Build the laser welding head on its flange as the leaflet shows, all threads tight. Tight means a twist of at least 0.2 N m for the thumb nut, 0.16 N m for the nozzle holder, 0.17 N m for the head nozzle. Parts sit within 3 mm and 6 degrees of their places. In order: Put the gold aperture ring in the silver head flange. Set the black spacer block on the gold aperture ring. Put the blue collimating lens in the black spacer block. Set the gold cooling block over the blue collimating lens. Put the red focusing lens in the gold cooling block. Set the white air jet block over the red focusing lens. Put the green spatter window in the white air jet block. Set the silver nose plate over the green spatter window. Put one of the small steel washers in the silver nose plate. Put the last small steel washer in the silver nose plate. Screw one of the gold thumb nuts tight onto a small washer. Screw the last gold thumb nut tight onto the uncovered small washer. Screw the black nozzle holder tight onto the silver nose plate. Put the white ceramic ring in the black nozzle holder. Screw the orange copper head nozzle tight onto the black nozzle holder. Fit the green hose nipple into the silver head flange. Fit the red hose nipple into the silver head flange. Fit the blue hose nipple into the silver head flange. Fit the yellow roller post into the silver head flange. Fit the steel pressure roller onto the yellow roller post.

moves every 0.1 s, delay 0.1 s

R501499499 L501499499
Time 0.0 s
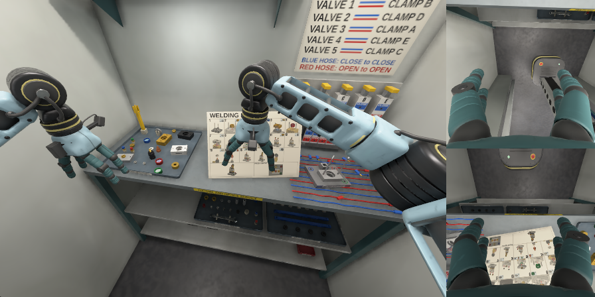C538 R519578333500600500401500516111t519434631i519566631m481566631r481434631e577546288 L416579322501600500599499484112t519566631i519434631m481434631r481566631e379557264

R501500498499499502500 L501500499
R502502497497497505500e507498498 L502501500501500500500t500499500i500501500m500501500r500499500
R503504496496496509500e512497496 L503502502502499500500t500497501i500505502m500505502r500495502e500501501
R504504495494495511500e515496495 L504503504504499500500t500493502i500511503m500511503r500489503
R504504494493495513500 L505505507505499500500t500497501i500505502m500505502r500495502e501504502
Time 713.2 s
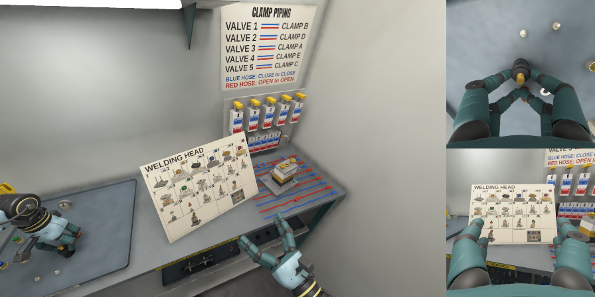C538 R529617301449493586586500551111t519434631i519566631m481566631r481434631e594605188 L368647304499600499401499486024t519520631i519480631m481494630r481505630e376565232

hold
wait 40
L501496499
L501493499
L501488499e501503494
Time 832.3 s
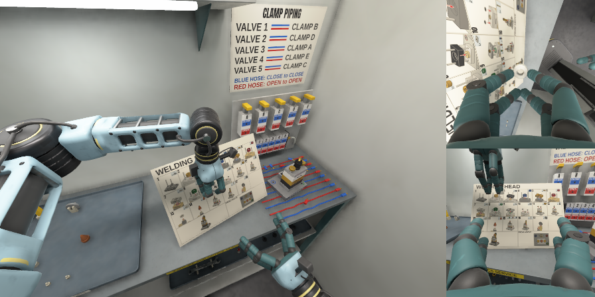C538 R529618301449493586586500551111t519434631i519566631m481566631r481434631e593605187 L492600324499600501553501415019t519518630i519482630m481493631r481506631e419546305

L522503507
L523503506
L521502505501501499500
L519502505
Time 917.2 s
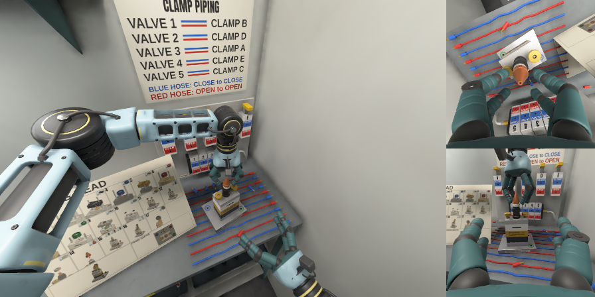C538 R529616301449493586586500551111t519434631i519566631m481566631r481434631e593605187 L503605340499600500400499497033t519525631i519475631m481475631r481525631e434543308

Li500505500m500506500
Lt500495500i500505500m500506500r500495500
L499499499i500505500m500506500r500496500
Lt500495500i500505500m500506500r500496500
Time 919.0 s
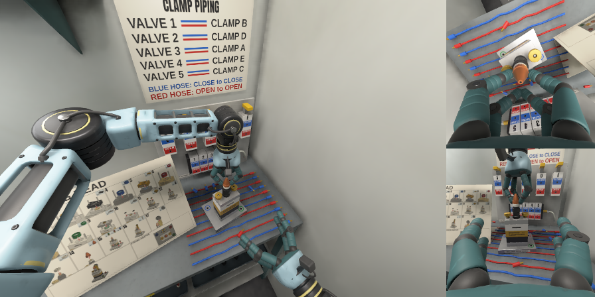C538 R529616301449493586586500551111t519434631i519566631m481566631r481434631e593605187 L503605340499600500400499497019t519517630i519482631m481496631r481507631e434543308

Lt500489496m500518490r500483491
Li500518493
L500499498500504500500m500519489r500482490
L501500498500508500500t500488496i500519492
L502500498500515500500m500520489r500481490
L503499498500520500500t500487495i500522490m500522487r500479488
L504499498500527500500t500486494i500523489m500523486r500478487
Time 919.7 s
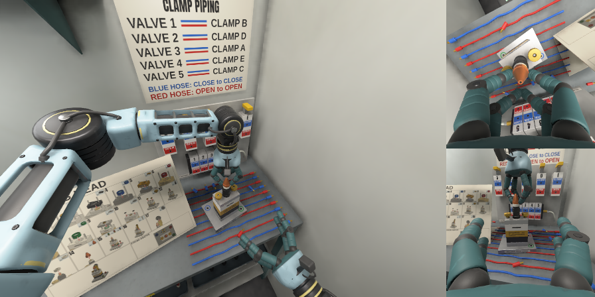C538 R529616301449493586586500551111t519434631i519566631m481566631r481434631e593605187 L504605340499600500400499506019t519517630i519482631m481496631r481507631e435543308

L505499497500532500500
L505499496500536500500i500523490
L504499496500537500500
L504500495500538500500
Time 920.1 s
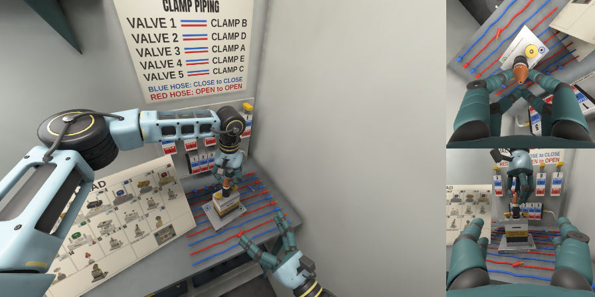C538 R529616300449493586586500551111t519434631i519566631m481566631r481434631e593605187 L505605339499600500408499539018t519517630i519483630m481497631r481507630e436544308

L504500495500538500500
L503500494500539501500
L503499494500539501500
L502499493500539500500
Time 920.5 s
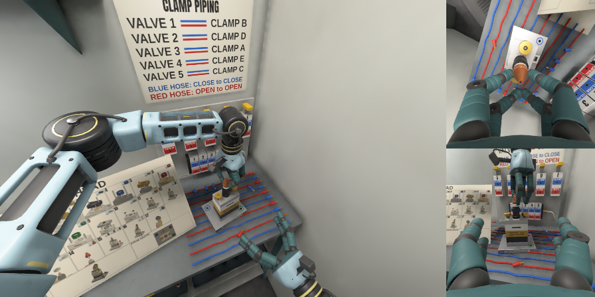C538 R529616301449493586586500551111t519434631i519566631m481566631r481434631e593605187 L507606338499600501431499572018t519517630i519482630m481497631r481507630e437545309

L501499493500538500500
L500499493500538500500
L500499493500538500500
L499499493500539500500
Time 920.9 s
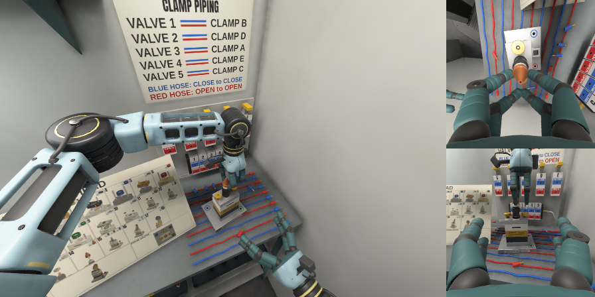C538 R529616301449493586586500551111t519434631i519566631m481566631r481434631e593605187 L508605336499600501471499596018t519517630i519482630m481497631r481507630e436546309

L498499493500539500500e499499500
L498499493500539500500
L497499493500538500500
L496499494500534500500
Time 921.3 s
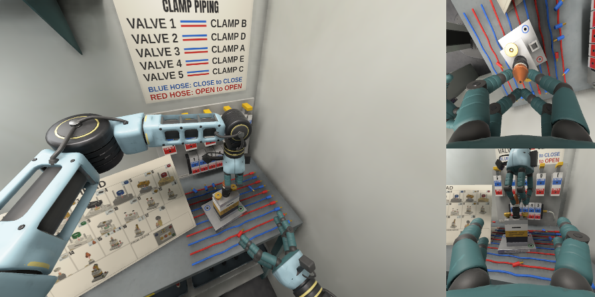C538 R529616301449493586586500551111t519434631i519566631m481566631r481434631e593605187 L509606335499600501507499600018t519517630i519482631m481497631r481507630e436546309

L495499495500530500500
L496499496500524501500
L496499496500519501500
L498499497t499489496i500521491m500520488r500480489
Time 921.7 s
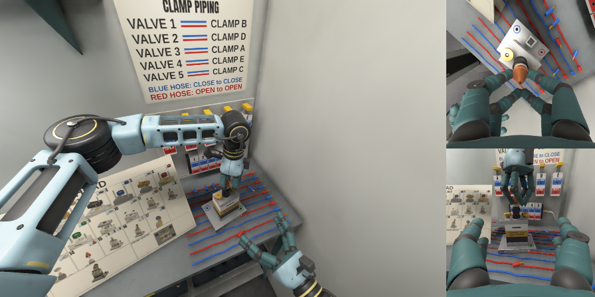C538 R529616301449493586586500551111t519434631i519566631m481566631r481434631e593605187 L508606333499600501539499592018t519517630i519482631m481497631r481507630e436546309

Lt499487495i500523489m500523486r500478487
hold
hold
hold
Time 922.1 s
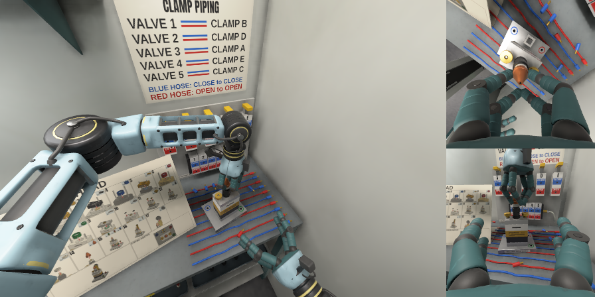C538 R529616301449493586586500551111t519434631i519566631m481566631r481434631e593605187 L508606333499600501544499590018t519517630i519483630m481497631r481507630e435546309

L498499498500507500500
L498499497500514500500
L497499497500520500500
L497499496500521500500
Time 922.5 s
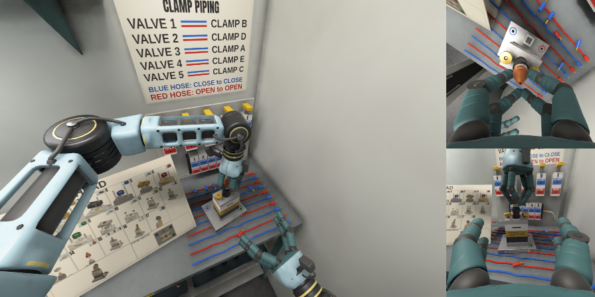C538 R529616301449493586586500551111t519434631i519566631m481566631r481434631e593605187 L508606332499600501556500583018t519517630i519483630m481497631r481507630e435547309

L498499497500516500500
hold
hold
L499499499
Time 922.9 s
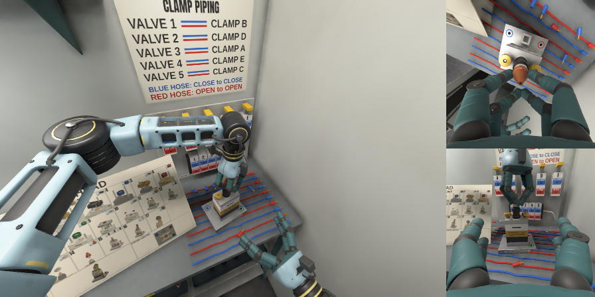C538 R529616301449493586586500551111t519434631i519566631m481566631r481434631e593605187 L508606332499600501564500577018t519517630i519483630m481497631r481507630e435547309

hold
hold
L499499498501506499500t500485494i500527486m500525483r500475484
L498499498501512500500t500484494m500526483r500474484
L497499497500517500500
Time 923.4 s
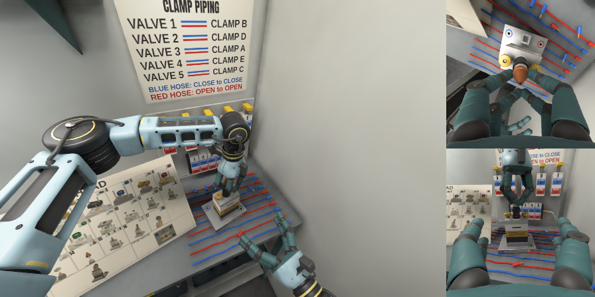C538 R529616301449493586586500551111t519434631i519566631m481566631r481434631e593605187 L507606331500600502569499572018t519517630i519483630m481497631r481507630e434547309

L497499497500518500500
L497499498500514500500
hold
hold
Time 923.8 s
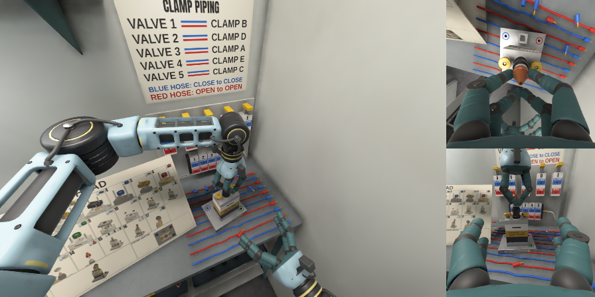C538 R529616301449493586586500551111t519434631i519566631m481566631r481434631e593605187 L507606331500600501578499562018t519517630i519483630m481497631r481507630e433547309

hold
hold
hold
L498499499500506500500
L498499498500512500500
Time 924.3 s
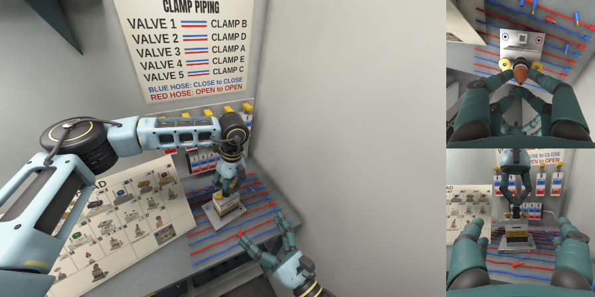C538 R529616301449493586586500551111t519434631i519566631m481566631r481434631e593605187 L506606331500600501580499560018t519517630i519483630m481497631r481507630e433547309

L497499497500517500500
L497499497500518500500
L497499498500514500500
hold
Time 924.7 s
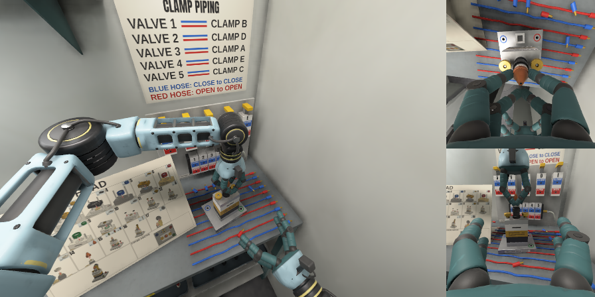C538 R529616301449493586586500551111t519434631i519566631m481566631r481434631e593605187 L506606330500600501589499547018t519517630i519483630m481497631r481507630e433548309

L499499499
hold
hold
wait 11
L498499499500507500500
